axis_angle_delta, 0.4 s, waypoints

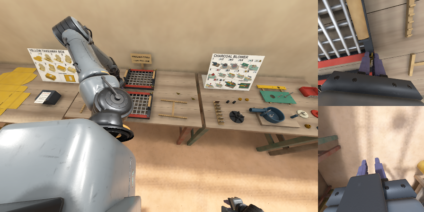R 554 -130 771, 0 -1 -100, 0 -100 1, 24. L -113 712 879, 0 1 -100, -84 54 0, 13. Base. Head 85 58. Camera 166 69 1604, 5 53 -85, 100 -9 0

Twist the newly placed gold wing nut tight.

right position: 0.0 0.0 0.0
left position: 0.0 0.0 0.1; rotation: 0.00 0.01 -1.00 47.8; gripper: 0.0
base: 0.0 0.0 0.0
